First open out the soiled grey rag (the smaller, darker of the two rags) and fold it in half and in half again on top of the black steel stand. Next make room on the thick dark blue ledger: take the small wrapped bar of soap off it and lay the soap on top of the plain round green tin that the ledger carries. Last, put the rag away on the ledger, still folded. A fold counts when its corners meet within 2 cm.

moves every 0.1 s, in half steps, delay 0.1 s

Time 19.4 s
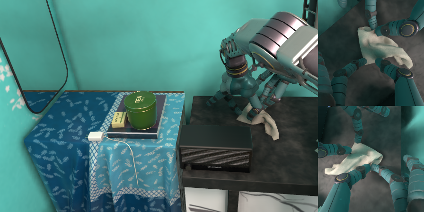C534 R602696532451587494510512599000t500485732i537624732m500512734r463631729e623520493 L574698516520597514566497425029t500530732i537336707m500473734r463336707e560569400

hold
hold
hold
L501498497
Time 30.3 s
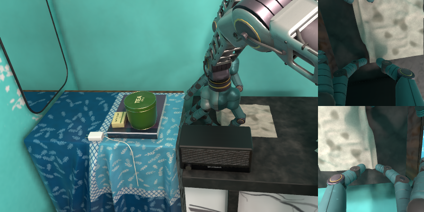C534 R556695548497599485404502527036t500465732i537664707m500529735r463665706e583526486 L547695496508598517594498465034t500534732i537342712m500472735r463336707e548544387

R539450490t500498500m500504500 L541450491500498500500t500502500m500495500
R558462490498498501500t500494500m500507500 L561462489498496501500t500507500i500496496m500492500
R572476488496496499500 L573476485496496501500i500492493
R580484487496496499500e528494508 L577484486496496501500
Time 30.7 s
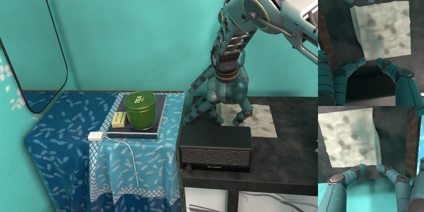C534 R565686546497599485403501526041t500464732i537664707m500533735r463665706e590518484 L557687494508598518594498467041t500536732i537345714m500467735r463336707e555534387

R575484486 L573484485498496501500
R561484487498498501500 L561484487i500494494
R546488487 L547486489497498499500
R525492492 L525492492
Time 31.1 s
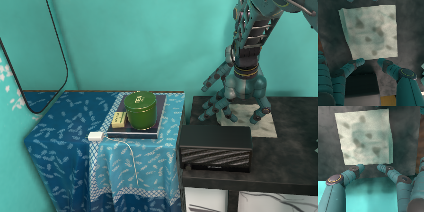C534 R579684544497599484403501524046t500461732i537664707m500536735r463665706e596514484 L570684491506598517595499470046t500539732i537339710m500464735r463336707e563527389

Li500494494
Li500494494
hold
hold
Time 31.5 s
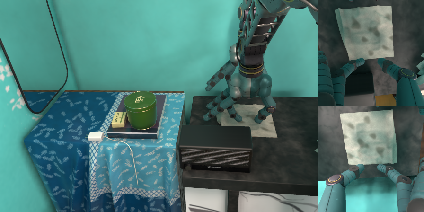C534 R581684544497599483403501524046t500461732i537664707m500536735r463665706e596514484 L572684491507599516595498470046t500539732i537341711m500464735r463336707e563528389

L503496497
R503494495
R503494495
hold
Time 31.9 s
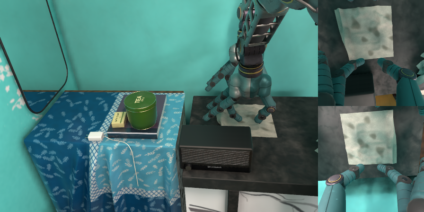C534 R581684543497599483403502524046t500461732i537664707m500536735r463665706e596514484 L572684491507598516595498470046t500539732i537341711m500464735r463336707e563528389

R501494497
hold
hold
R500516494498500501500 L502516499502500499500e492524509
R499536490 L503536501504498499500e492536513
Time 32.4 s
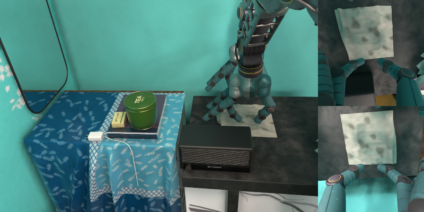C534 R581684543497599483403502524046t500461732i537664707m500536735r463665706e596514484 L572684491507598516595498470046t500539732i537341711m500464735r463336707e562529389

R496552489496500501500 L503552503504498499500e495544518
R494552489 L503552503504498501500e498544520
R497544490498500501500 L501544504504498501500e497540518
R499536490498500501500 L502538499
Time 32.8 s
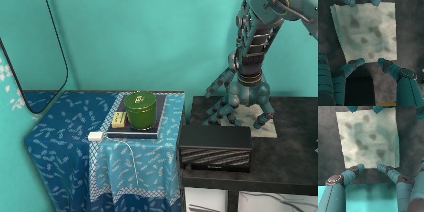C534 R580695541497598480403502524046t500461732i537664707m500536735r463665706e594523489 L572695492508598518596498471046t500539732i537341711m500464735r463336707e561536392

R500518494 L502520499
hold
hold
L501496497502500499500
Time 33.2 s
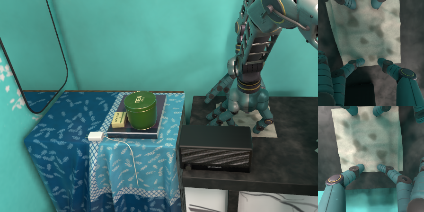C534 R580699541497598479403502524046t500461732i537664707m500535734r463665706e594525490 L572699493508598519596498472046t500539732i537341711m500465734r463336707e562538393

hold
hold
hold
hold
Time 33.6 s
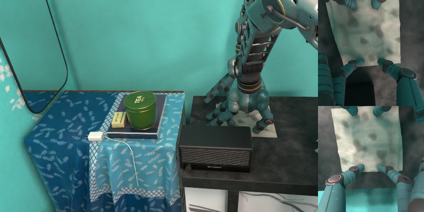C534 R580699541497598479403502524046t500461732i537664707m500535734r463665706e594525490 L572699493508598519596498472046t500539732i537341711m500464734r463336707e561538393

R501498497
R501500496 L501500497
R501502496 L501504497
R503504495 L504506499
hold
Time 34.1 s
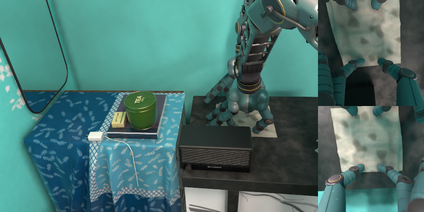C534 R579699541497598480403502524045t500461732i537664707m500535734r463665706e594525490 L572700493508598519596498472045t500539732i537341711m500465734r463336707e561538393

Rm500501501
Rt500505500m500496501 L503504497t500496500i500495495m500503501
R503504495
Rt500505500 Lt500496500m500503501
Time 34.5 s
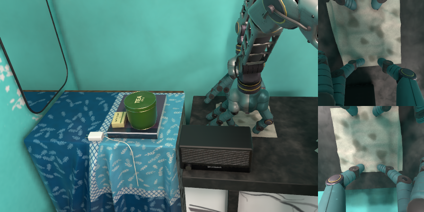C534 R579699541497598480403502524045t500462732i537664707m500535734r463665706e594525490 L572700493507598520596499472044t500538732i537341711m500466734r463336707e562538393

R504504494t500505500m500495500 Lt500496500m500504500
Rt500505500m500495500 L505506496t500496500
Rt500505500m500495500 Lt500496500m500504500
Rt500505500m500495500 Lt500496501
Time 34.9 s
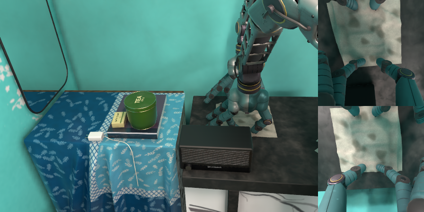C534 R579699541497598480403502524033t500468732i537664707m500529734r463665706e594525490 L572700493507598520596499472036t500533731i537342712m500469734r463336707e562538393

R501502496t500505500 Lt500496501m500503501
Rt500505500m500496500 Lt500496500m500503501
Rt500505500m500496500 L501506497t500495500m500504501
R501504497t500505500m500496500 L503506497t500494499m500504500
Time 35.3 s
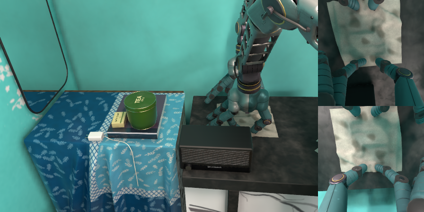C534 R580699541497598480403502524025t500472732i537664707m500526734r463665706e593525490 L572699493508598519596498472030t500530732i537342712m500472734r463336707e561539393

Rt500505500m500496500 Lm500504500
Rt500505500m500496500 L504504494t500495500m500505500
Rt500505500m500496501 Lt500496500
R497502497t500505500m500496501 L503506495t500496500m500504500
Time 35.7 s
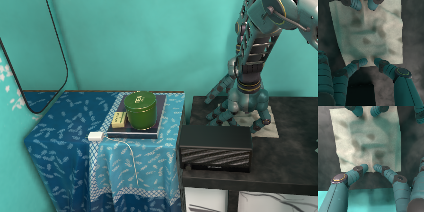C534 R580699541498598479403503524016t500476732i537664707m500520734r463665706e593526490 L572700493508598520596498472019t500524732i537342712m500477734r463336707e561539393

Rt500505500m500495500 Lt500496500m500504500
R501504496t500505500m500495500 Lt500496500m500504500
Rt500505500m500495500 Lt500496500m500504500
Rt500505500m500495500 Lt500495500m500504500
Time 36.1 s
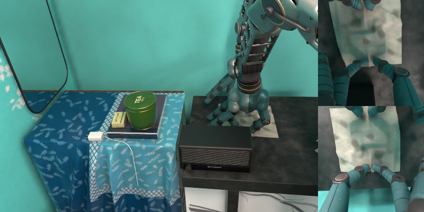C534 R580699541498598480403503524005t500481732i537664707m500515735r463665706e593525490 L572700493508598519596497472011t500521732i537342712m500481734r463336707e561539393

Rt500505500m500495500 Lm500504500
Rt500505500m500495500 Lt500495500m500504500
Rt500505500m500495500 Lt500495500m500504500
R497504497t500506500m500494500 Lt500495500m500504500
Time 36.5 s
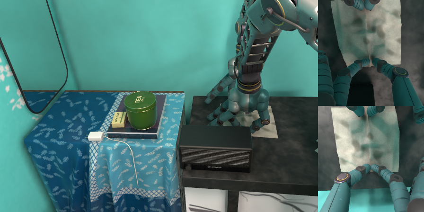C534 R580699540498598480403503524000t500485732i537664707m500510735r463665706e593525490 L573700493509598519596497472003t500517732i537342712m500486734r463336707e561539393

R497504497t500506499 Lt500495500m500504500
Rt500507499 Lt500495500m500504500
R499504496t500509496i500497503m500488494r500498502 L499506496t500495500m500504500
Rt500515493i500490508m500479490r500493506 Lt500494500m500505500
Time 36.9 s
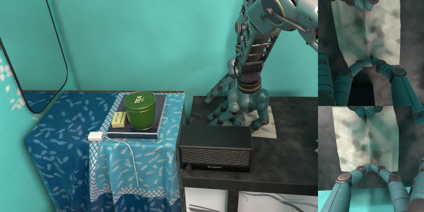C534 R580699541498598480403503524000t500486733i537664707m500509736r463664707e593525490 L573699493509598519596497472000t500514732i537342712m500489735r463336707e560539393

Rt500519491i500490508m500472486r500488510 L499506496m500506500
R499502498i500490508r500489509 Lt500495498i500494495m500507497
Ri500490507r500490508 L499506496t500488495i500498498m500516493r500504504
Ri500490507r500490507 Lt500482492i500504503m500525488r500510508
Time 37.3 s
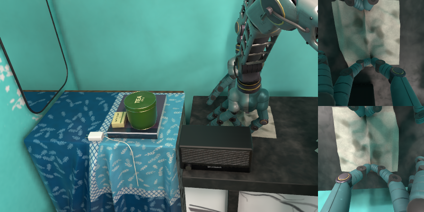C534 R580699541498598479403503524000t500487733i537651717m500508736r463652717e593525490 L573699493509598519596497472000t500513733i537341711m500490735r463336707e561539393

R499504496i500489507r500489507 Lt500481492i500510508m500527487r500511509
Ri500489507r500491506 Li500509507r500513510
Ri500489506r500490506 Li500506504r500507505
Ri500489506r500491505 Lt500482492i500504503r500504503
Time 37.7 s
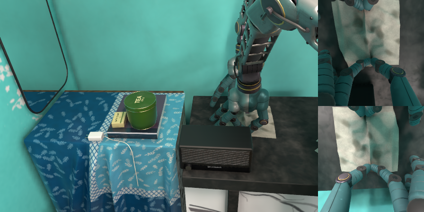C534 R580699541497598480403503524000t500487733i537637726m500508736r463640725e593525490 L573699493509598519596497472000t500512733i537355722m500490735r463357723e561539393

Ri500490505r500494503
Ri500490505r500495502 Li500499499r500499499
R501498496r500495502 L499498496i500499499
R501486496r500494502 L499486496
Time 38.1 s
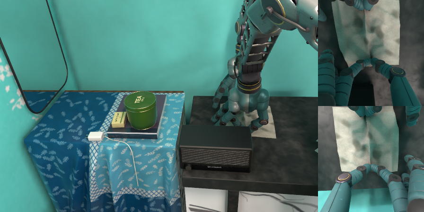C534 R580699541497598480403502524000t500487733i537627731m500508736r463632729e593525490 L573699493508598519596497472000t500512733i537360725m500490735r463358724e561539393

R501474497501500502500t500515493i500503499m500477488r500499500 L501474497501498502500t500486493i500493495m500522489r500497498
R502466499503500501500t500500496i500519490m500496494r500516491 L503466495499496503500t500501497i500493495m500505495r500489492
R504470499504500501500t500487498i500522488m500517498r500527484 L504472492497496503500t500517499i500482487m500484498r500481485
Rt500486499i500526484m500524500r500526483 L503486495t500516499i500474479m500477500r500481485
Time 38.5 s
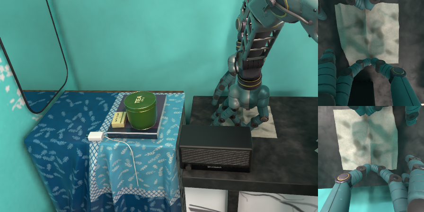C534 R580694541497598482403501524000t500484730i537640724m500511733r463643722e595520488 L572694493507598519597498474000t500516731i537359725m500488733r463348717e563534392

R501496497t500480502i500521485r500520485 Lt500520501i500476481
Ri500515488m500512501r500512490
Rt500491501 Li500492492r500499499
Ri500506495 Li500495496
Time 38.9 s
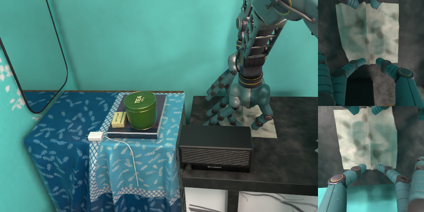C534 R579694541497598482403501524038t500466732i537660711m500532735r463663707e595520488 L572694493506598518597499474038t500534732i537339709m500468735r463336707e563534392

Ri500505495 Li500496496
R503500495t500498500m500501500 L501502496t500501500i500494494m500499500r500498498
R503514495 L499516498t500501500i500496496
R503524495i500501499 L497526499i500495495
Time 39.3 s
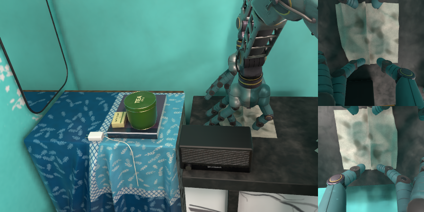C534 R580694541497598482403501524041t500464732i537664707m500533735r463664707e595520488 L572695493506598518597499474040t500536732i537339710m500467735r463338708e563534392

R503528497 L497528499i500496497
R503518497 L499518498
hold
R503502495
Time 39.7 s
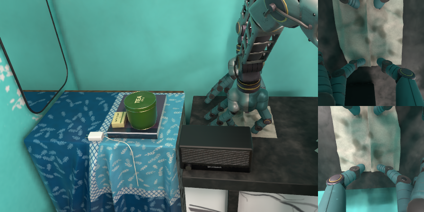C534 R580699540497598481403501524041t500464732i537665706m500533734r463664707e594524490 L571700493506598518597499474040t500536732i537337707m500468734r463338709e563538394

L503504495m500498501
Lt500501500
hold
R503504495m500501501
L503506497501500502500m500497501
hold
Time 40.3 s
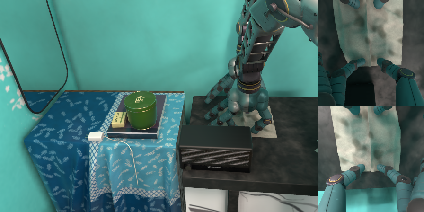C534 R580699540497598482403501524041t500464732i537665706m500533734r463664707e594524490 L571700493506598519597499474040t500536732i537336707m500467734r463338709e564538394

Rt500505500m500496500 Lt500496500m500504500r500498498
Lt500496500
Rt500505500m500495500
Rt500505500m500496500 L501504496t500495500m500504500
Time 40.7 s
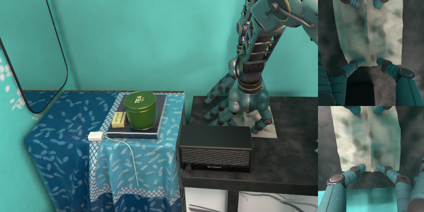C534 R581699540497598482403502524036t500466732i537665706m500530734r463664707e594524490 L572700493506598519597499474035t500534732i537336707m500470734r463339710e564538394

Rt500505500m500496500 Lm500504500
Rt500505500m500496500 L501506497t500496500
Rt500505500m500496501 Lt500495500m500504500
R497502497t500505500m500496501 Lm500504500
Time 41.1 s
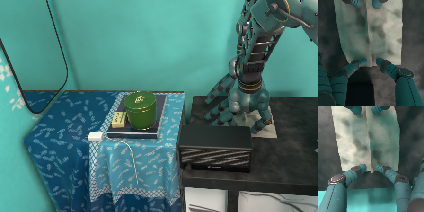C534 R581699540498598482403502524028t500470732i537665706m500526734r463664707e594524490 L572700493506598518597499474028t500531732i537336707m500474734r463339710e563538394

Rt500506500m500496500 Lt500495500
R501504496t500505500m500495500 L499506496t500495500m500504500
Rt500505500m500495500 Lt500495500m500504500
Rt500505500m500495500 Lt500495500
